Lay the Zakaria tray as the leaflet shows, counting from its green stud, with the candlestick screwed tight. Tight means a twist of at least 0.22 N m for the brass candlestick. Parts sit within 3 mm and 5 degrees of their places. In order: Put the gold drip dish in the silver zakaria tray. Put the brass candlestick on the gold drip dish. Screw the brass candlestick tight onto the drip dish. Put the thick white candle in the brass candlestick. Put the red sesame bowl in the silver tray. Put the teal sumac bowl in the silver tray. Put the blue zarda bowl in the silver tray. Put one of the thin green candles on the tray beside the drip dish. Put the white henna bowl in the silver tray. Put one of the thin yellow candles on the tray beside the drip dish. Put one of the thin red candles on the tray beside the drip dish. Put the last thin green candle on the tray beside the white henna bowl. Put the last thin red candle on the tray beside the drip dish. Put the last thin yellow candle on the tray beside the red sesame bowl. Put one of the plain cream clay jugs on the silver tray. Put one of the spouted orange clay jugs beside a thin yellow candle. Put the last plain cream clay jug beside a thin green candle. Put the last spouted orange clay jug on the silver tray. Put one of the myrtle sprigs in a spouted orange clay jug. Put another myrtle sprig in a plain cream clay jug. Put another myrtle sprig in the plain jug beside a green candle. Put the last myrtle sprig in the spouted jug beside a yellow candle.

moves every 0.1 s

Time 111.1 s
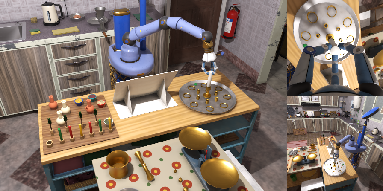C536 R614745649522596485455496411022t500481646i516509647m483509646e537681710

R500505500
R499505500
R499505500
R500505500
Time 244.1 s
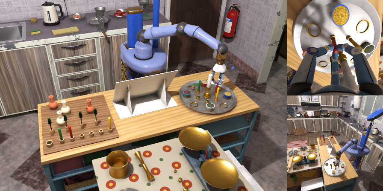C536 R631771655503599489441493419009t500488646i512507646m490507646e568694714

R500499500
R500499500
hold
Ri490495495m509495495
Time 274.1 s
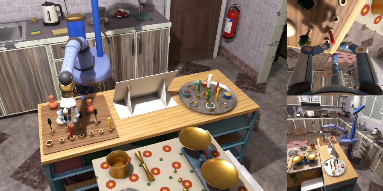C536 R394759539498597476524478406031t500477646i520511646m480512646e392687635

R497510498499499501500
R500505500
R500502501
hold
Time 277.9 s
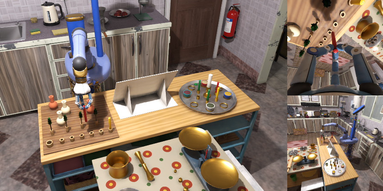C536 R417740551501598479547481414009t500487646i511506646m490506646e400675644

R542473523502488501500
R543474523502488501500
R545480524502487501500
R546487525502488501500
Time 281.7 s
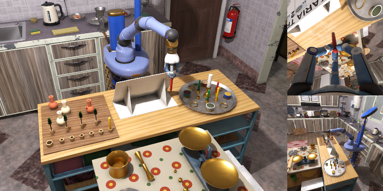C536 R543724605506599486580487441009t500487646i511506646m490506646e496671682

hold
hold
R500500500
R505500504500498500500
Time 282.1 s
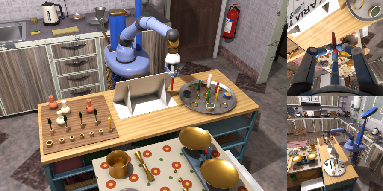C536 R544724605506599486579487441009t500487646i511506646m490506646e497671682

R512501509500497500500
R519502515500495500500
R525503520501492500500
R532504525501490500500
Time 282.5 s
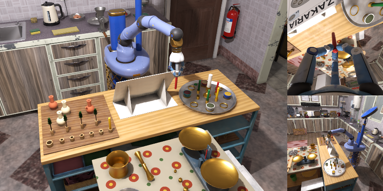C536 R552725611507599487584487447009t500487646i511506646m490506646e500670685

R536505528501490500500
R538506530501489500500
R538507530501488500500
R537512528501489499500
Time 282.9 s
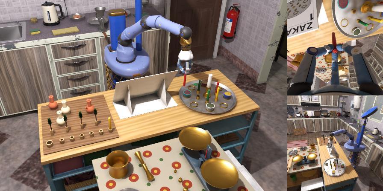C536 R568728623508599490592488462009t500487646i511506646m490506646e506672689

R536517528501489499500
R533522526500489499500m509495495
R532527524500488499500
R528531521500488499500
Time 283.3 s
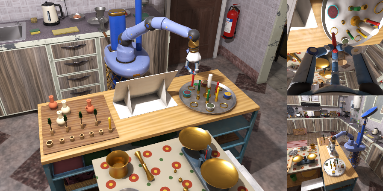C536 R583737635511599492597488478009t500487646i511506646m490506646e513675691

R523536518501489499500
R517539513501492499500
R511540508500495499500
R505534504
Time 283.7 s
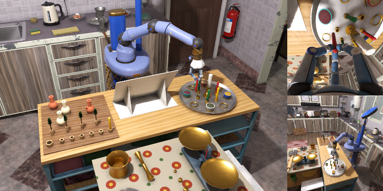C536 R591754641512599494599487490009t500487646i511506646m490506646e517680691

R502525502
R500514500
R499507500
R499502500
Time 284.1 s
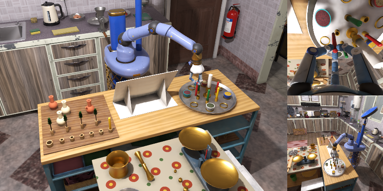C536 R591762641513599494599487490009t500487646i511506646m490506646e518682691

R500500500
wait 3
R501500500
R503500501
R505500501
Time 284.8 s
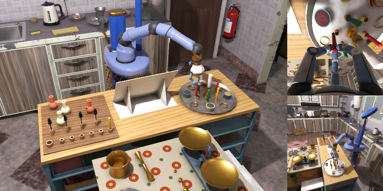C536 R592762641513599494599487490009t500487646i511506646m490506646e518683691

R505500502500500501500
R505500502
R506500502
R506501501
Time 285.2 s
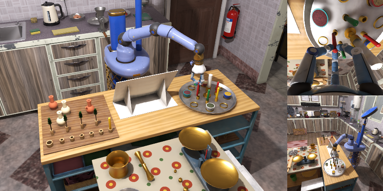C536 R594762642512599494599488490009t500487646i511506646m490506646e521685691

R505500501
R505500501
R503501501
R501502500
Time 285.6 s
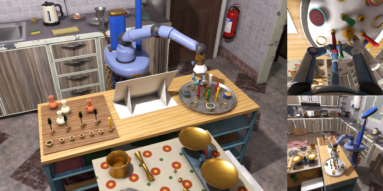C536 R596763642512599494599488490009t500487646i511506646m490506646e522687691

R500502500
R500504500t501508496i491495495
R500505500
R500505500
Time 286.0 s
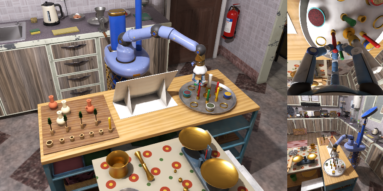C536 R596765642512599494599488490009t500487646i511506646m490506646e522688691

R500505500
R500505501
R500505501
R500505500
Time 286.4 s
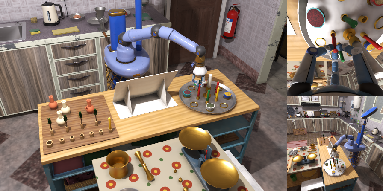C536 R597767643512599494599488490009t500487646i511506646m490506646e522689691

R500505500
R499505500
R499505500
R500504500
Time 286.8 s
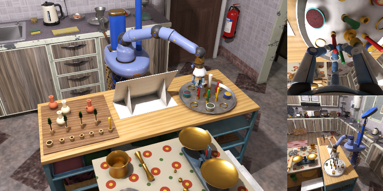C536 R596769643512599494599488490009t500487646i511506646m490506646e523689690

R500504500
R500504500
R500505500
R500499500
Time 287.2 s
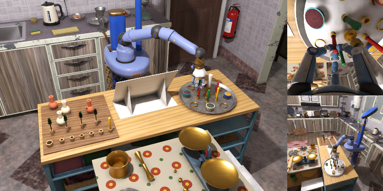C536 R596770643512599494599487490008t500488646i511506645m490506645e523690690

R500499500
hold
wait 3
R500499500t500504498i494497498m505497498
Rt500501500i499500500m501500500
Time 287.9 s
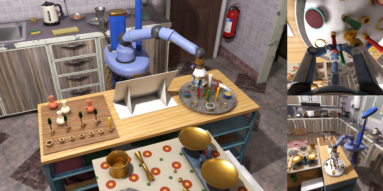C536 R597770643512599494599488490009t500487646i512506646m489506646e523690690

R500498500t500499500i501500500m499500500
Rt500498500i501501500m499501500
R500498500t500498499i502501499m498501499
R500497500t500498499i502501499m498501499
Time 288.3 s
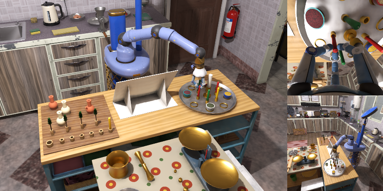C536 R597769643512599494599488490014t500485646i513507646m488507646e523689690

R500492500t500492500i507504500m493504500
R500486500500500501500t500492501m493504501
R499476500m494504501
R498466500i503502501m496502501
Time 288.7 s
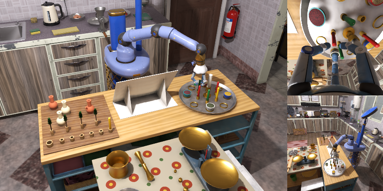C536 R596761642511599494599488490029t500477646i520511646m481511646e522688691

R494456500t500499500
R491449499
R485448498499501500500
R480450497498502501500
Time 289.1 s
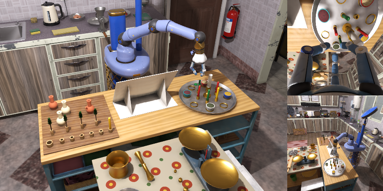C536 R592740642511599493599488489031t500477646i521512647m479512647e518680693

R473454497498503501500
R467458496498503501500
R460464495498503501500
R455469494498503501500
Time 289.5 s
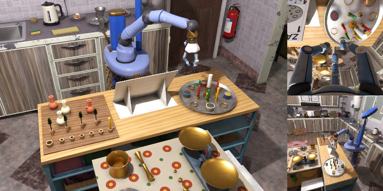C536 R576723640510599489598488485031t500477646i521512647m479512647e508666697

R451477494498503501500
R448483493498503501500
R448489493498503501500
R447493493499503501500
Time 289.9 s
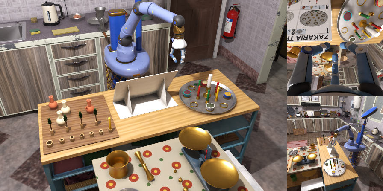C536 R554716637509598485598488482031t500477646i521512647m479512647e492654704

R446496492499503501500
R447497490498503501500
R448497487498503501500
R448498485498503501500
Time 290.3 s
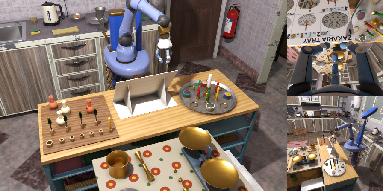C536 R531715632508598481597487478031t500477646i521512647m479512647e480647710

R448498482498503501500
R450498479498503501500
R451498476498503501500
R453498474498503501500
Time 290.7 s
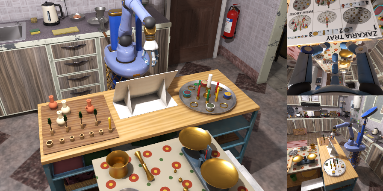C536 R509714622507597478596487474031t500477646i521512647m479512647e474645712

R455498472498503501500
R456499469497503501500
R457499466497503500500
R459499464497503500500
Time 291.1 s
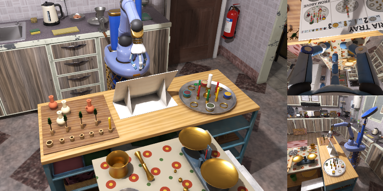C536 R490713609506597475595486470031t500477646i521512647m479512647e471647706

R462499461497503500500
R464499460497503500500
R465500459497503500500
R466502458497503500500
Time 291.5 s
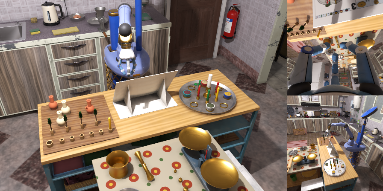C536 R474713591505596471593485467031t500477646i521512647m479512647e467653693

R467505457497502500500
R468510457496502501500
R469516459496503500500
R471522462496503500500
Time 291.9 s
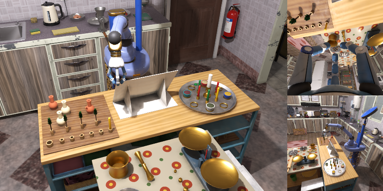C536 R460719573504595468592484464031t500477646i521512647m479512647e462667677

R473531464497503500500
R477537469497503500500
R482544474496503500500
R486548480496503500500
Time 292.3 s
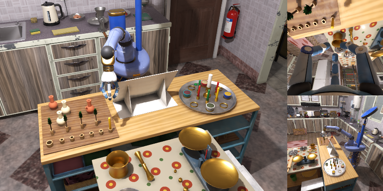C536 R450736561502593464590483461031t500477646i521512647m479512647e457682665

R491551486
R494551491
R497545495
R499536498
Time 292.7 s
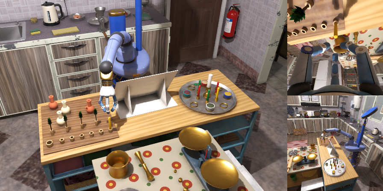C536 R447756558502593463590482460031t500477646i521512647m479512647e456689662

R501525499
R501514499
R501506500
hold
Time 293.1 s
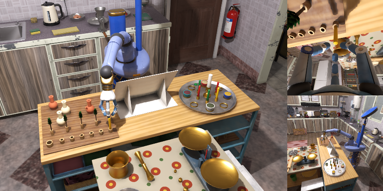C536 R447762557502593463590482460031t500477646i521512647m479512647e456691661

hold
R501511500
R501521499500500499500
R501519498
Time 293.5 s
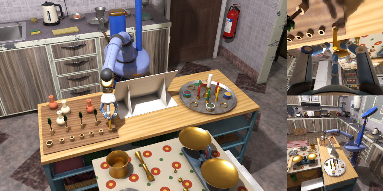C536 R448767557503593463590481460031t500477646i521512647m479512647e455693660

R500511499
R500505501
hold
hold
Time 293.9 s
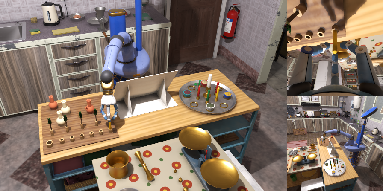C536 R448769557503593463590481460031t500477646i521512647m479512647e455694660

hold
Rt500502500i497499500m503498500
Rt500508500i492496500m508496500
Rt500505500i497498499m503498499
Rt500504498i494496497m506496497
Rt500501500i498499500m502499500
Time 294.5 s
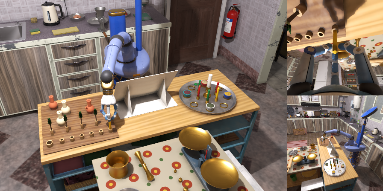C536 R448769557503593463590481460019t500482646i515509646m485509646e455694660

Rt500503501i497499501m503498501
Rt500502501
Rt500504500i497498500m503498500
Rt500502499i496498498m504498498
